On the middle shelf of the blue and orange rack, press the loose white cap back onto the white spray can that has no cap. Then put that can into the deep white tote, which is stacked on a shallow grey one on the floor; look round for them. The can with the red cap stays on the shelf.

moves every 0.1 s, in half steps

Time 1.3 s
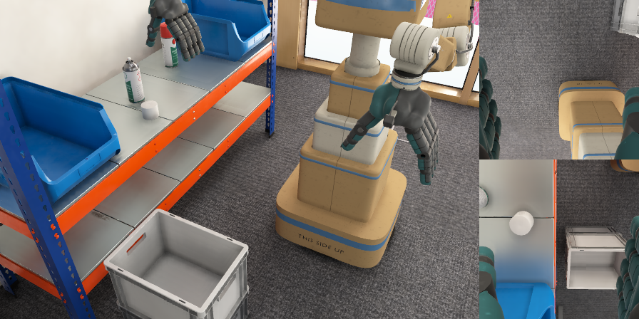C538 R436659612500600500587500450157t500404681i543593684m514593684r486593684l457593684e475586687 L582661452500600500413500549156t500597680i543407683m514407683r486407683l457407683e630622513

R506496503 L504496503
R497502506498504502500t500506500i500494500m500494500r500494500l500494500
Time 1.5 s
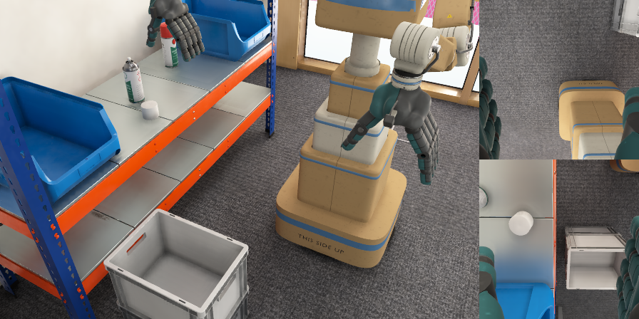C538 R436659612500600500587500450157t500404681i543593684m514593684r486593684l457593684e475586686 L582661452500600500413500549156t500597680i543407683m514407683r486407683l457407683e630622513

R488510508497510504500t500511500i500489500m500489500r500489500l500489500
R477522512495516505500t500511500i500489500m500489500r500489500l500489500
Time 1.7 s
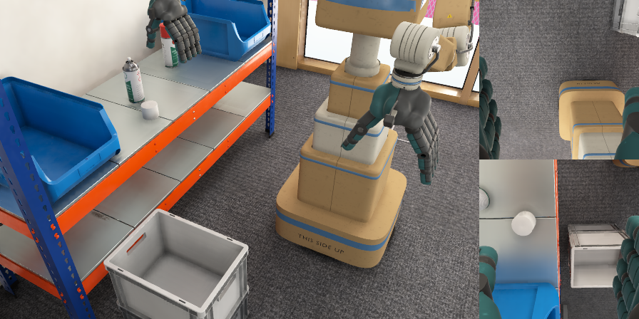C538 R434662613499600499584500446149t500411682i543585684m514585684r486585684l457585684e475587687 L582661452500600500413500549156t500597680i543407683m514407683r486407683l457407683e630622513

R469534513491524506500t500510499i500489500m500489500r500489500l500489500
R463542515490528508500t500509499i500489500m500489500r500489500l500489500
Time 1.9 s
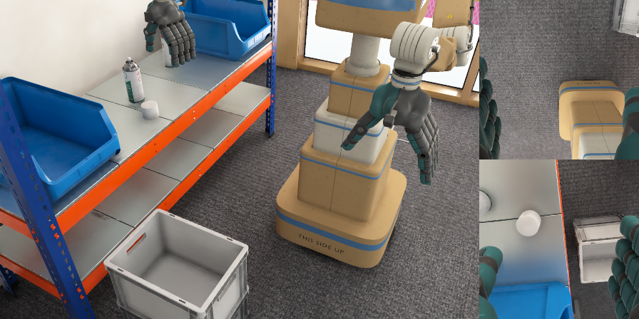C538 R429666614496600495578500438138t500416681i543579684m514579684r486579684l457579684e476589688 L582661452500600500413500549156t500597680i543407683m514407683r486407683l457407683e630622513

R461546515490530510500t500510499i500489500m500489500r500489500l500489500 L504498501
R461550513490530510500t500510499i500490499m500490499r500490499l500490499
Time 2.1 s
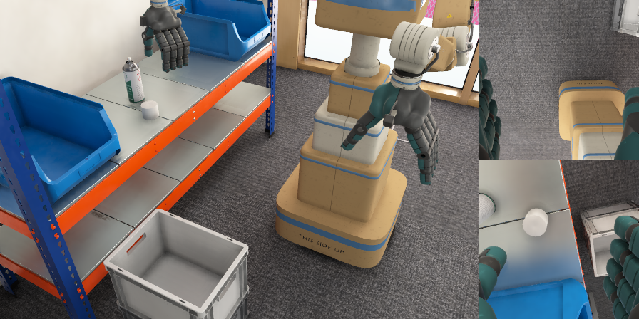C538 R425672615492599492571500429126t500422681i543573684m514573684r486573684l457573684e477592689 L582661452500600500413500549156t500597680i543407683m514407683r486407683l457407683e630622513

R463556512490530510500t500510499i500490499m500490499r500490499l500490499
R463564512490532510500t500511500i500489500m500489500r500489500l500489500
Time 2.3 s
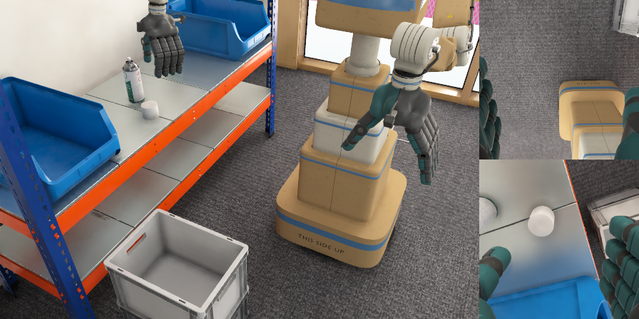C538 R420679616488599490562500421114t500427680i543567683m514567683r486567683l457567683e478598689 L582661452500600500413500549156t500597680i543407683m514407683r486407683l457407683e630622513

R465572514490532512500t500512500i500488500m500488500r500488500l500488500
R467578512490528510500t500512500i500494500m500494500r500494500l500494500
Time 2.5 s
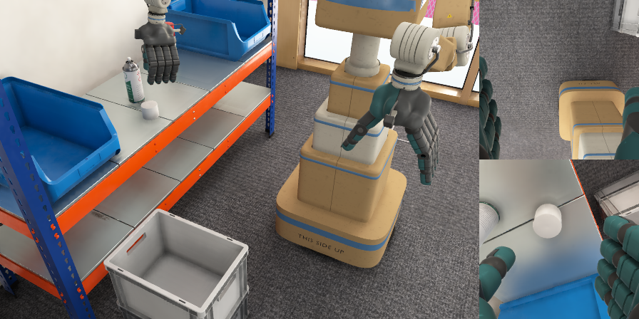C538 R417686617484598488554499416105t500431680i543562684m514562684r486562684l457562684e480606689 L582661452500600500413500549156t500597680i543407683m514407683r486407683l457407683e630622513

R470582511490526510500t500510500i500495500m500495500r500495500l500495500
R476570508492522509500t500505500i500496500m500496500r500496500l500496500
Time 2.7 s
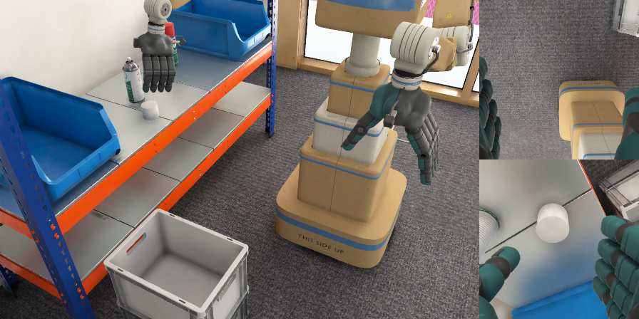C538 R412697619480597486544497410094t500438680i543558683m514558683r486558683l457558683e482614687 L582661452500600500413500549156t500597680i543407683m514407683r486407683l457407683e630622513

R484550507495516507500t500500499i500499500m500499500r500499500l500499500
R493526505t500507500i500497500m500497500r500497500l500497500
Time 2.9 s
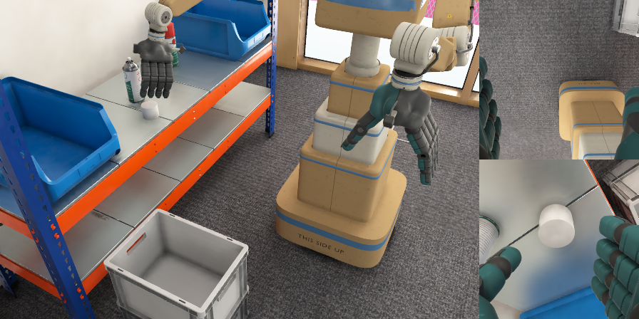C538 R410703619477596486539496408092t500439680i543557684m514557684r486557684l457557684e484619685 L582661452500600500413500549156t500597680i543407683m514407683r486407683l457407683e630622513

R500508502t500503500i500499500m500499500r500499500l500499500
R502498500500500502500t500507500i500497500m500497500r500497500l500497500
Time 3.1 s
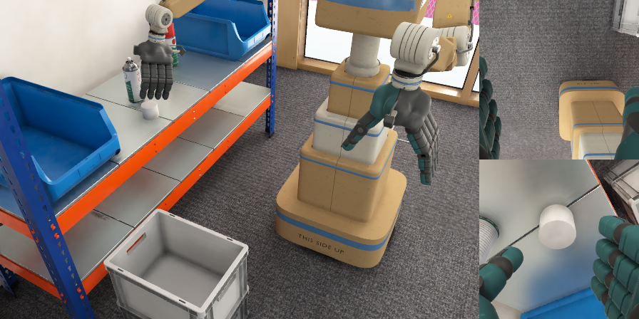C538 R410703619477596486539496408089t500442680i543556684m514556684r486556684l457556684e485620685 L582661452500600500413500549156t500597680i543407683m514407683r486407683l457407683e630622513

Rt500501500i500499500m500499500r500499500l500499500
Rt500499500
Rt500498500
R504494503
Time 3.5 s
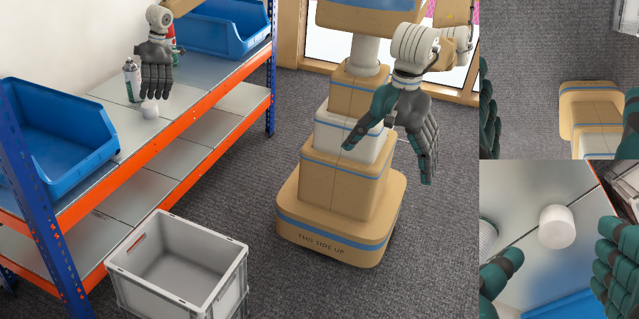C538 R410703619476596486539496408087t500442680i543555684m514555684r486555684l457555684e485620685 L582661452500600500413500549156t500597680i543407683m514407683r486407683l457407683e630622513

R504490503t500499500
R504490503
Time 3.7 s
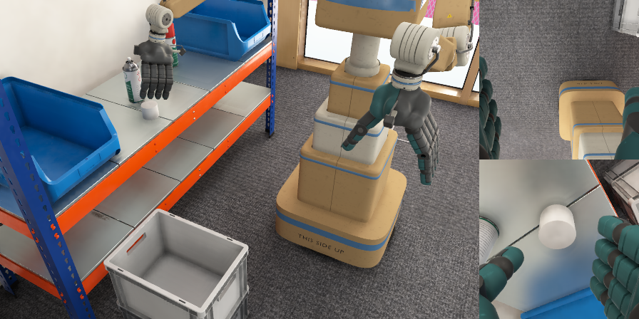C538 R410703619476596486539496408087t500442680i543555684m514555684r486555684l457555684e485620686 L582661452500600500413500549156t500597680i543407683m514407683r486407683l457407683e630622513

hold
hold
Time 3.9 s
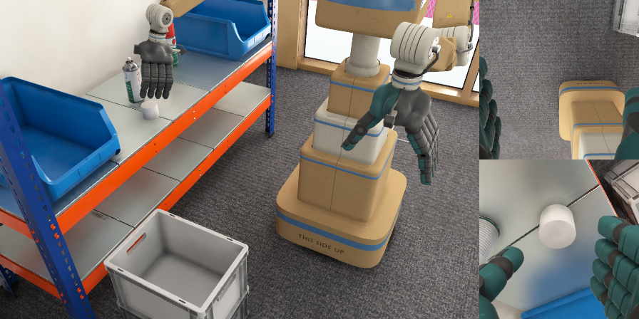C538 R410703619476596486539496408087t500442680i543555684m514555684r486555684l457555684e485619686 L582661452500600500413500549156t500597680i543407683m514407683r486407683l457407683e630622513

R496514497t500501500i500499500m500499500r500499500l500499500
R491536494500502500500t500503500
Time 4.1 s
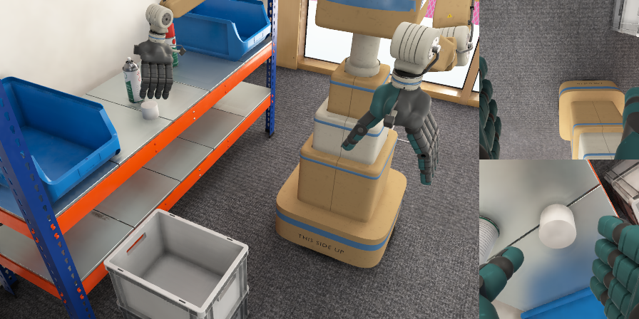C538 R410703619476596486539496408087t500442680i543555684m514555684r486555684l457555684e485621685 L582661452500600500413500549156t500597680i543407683m514407683r486407683l457407683e630622513

R491554492t500511500i500495500m500495500r500495500l500495500
R491560492t500502500i500499500m500499500r500499500l500499500
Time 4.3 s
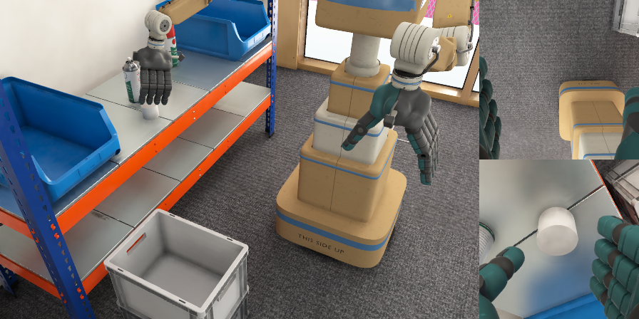C538 R408710618477596486538496408084t500444680i543554684m514554684r486554684l457554684e486626680 L582661452500600500413500549156t500597680i543407683m514407683r486407683l457407683e630622513

R493554495t500511499i500495500m500495500r500495500l500495500
R496540497t500499500i500499500m500499500r500499500l500499500
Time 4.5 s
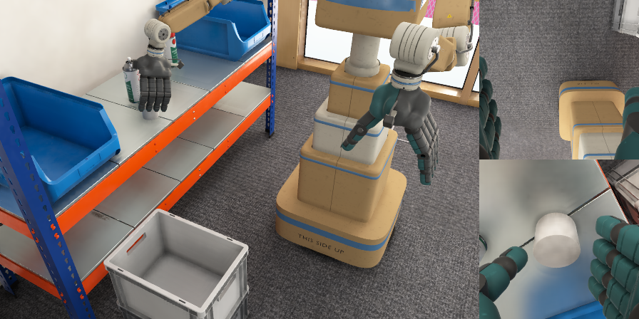C538 R408716617477596486538496408080t500447680i543552684m514552684r486552684l457552684e487630675 L582661452500600500413500549156t500597680i543407683m514407683r486407683l457407683e630622513

R500528500t500498500
R502522500
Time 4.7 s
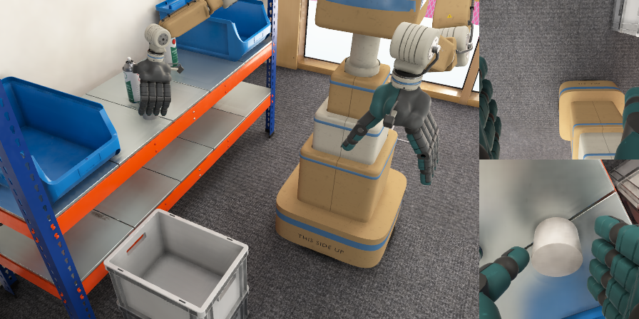C538 R407721617477596486538496408077t500448680i543551684m514551684r486551684l457551684e488632673 L582661452500600500413500549156t500597680i543407683m514407683r486407683l457407683e630622513

R502512500
R502500500500500502500
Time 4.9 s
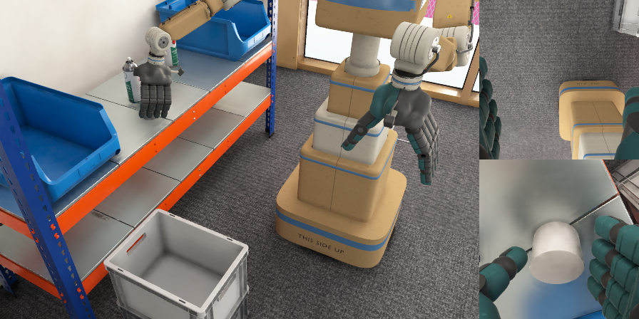C538 R407723617477596486538496408079t500447680i543551684m514551684r486551684l457551684e488633672 L582661452500600500413500549156t500597680i543407683m514407683r486407683l457407683e630622513

hold
Rt500503500i500497500m500497500r500497500l500497500
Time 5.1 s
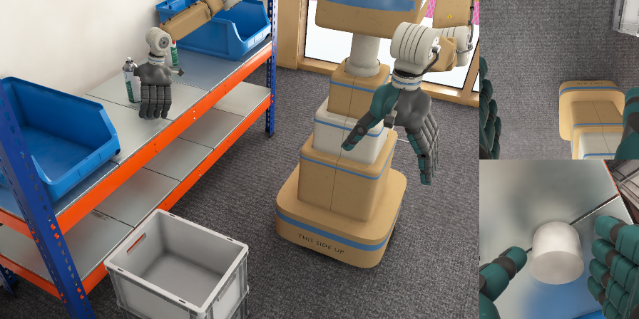C538 R407723617476596486538496408079t500446680i543551684m514551684r486551684l457551684e488633672 L582661452500600500413500549156t500597680i543407683m514407683r486407683l457407683e630622513

Rt500509500i500492500m500492500r500492500l500492500
Rt500512500i500488500m500488500r500488500l500488500
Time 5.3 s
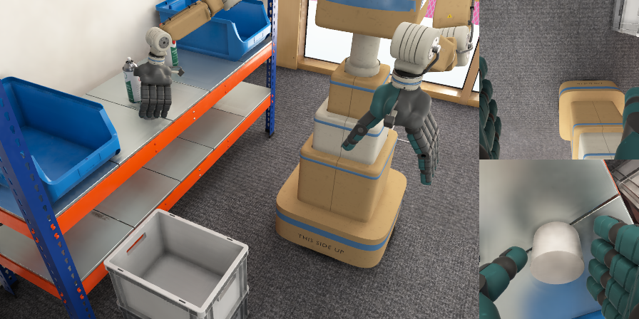C538 R407723617476596486538496408078t500447680i543550684m514550684r486550684l457550684e488633672 L582661452500600500413500549156t500597680i543407683m514407683r486407683l457407683e630622513

Rt500512500i500488500m500488500r500488500l500488500
Rt500502500i500499500m500499500r500499500l500499500
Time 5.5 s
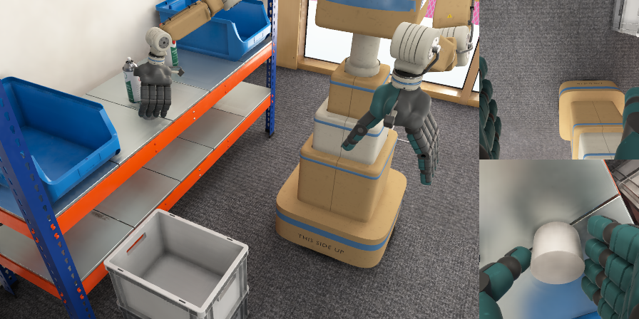C538 R407723617476596486538496408061t500454680i543541684m514541684r486541684l457541684e488633672 L582661452500600500413500549156t500597680i543407683m514407683r486407683l457407683e630622513

Rt500508498i500497499m500497499r500497499l500497499
Rt500518496i500493499m500493499r500493499l500493499
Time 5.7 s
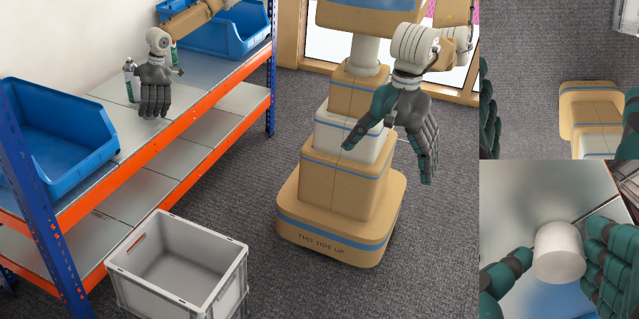C538 R407723617476596486538496408059t500456680i543541684m514541684r486541684l457541684e488633672 L582661452500600500413500549156t500597680i543407683m514407683r486407683l457407683e630622513

Rt500528492i500487497m500487497r500487497l500487497
Rt500527493i500488498m500487498r500487498l500488498
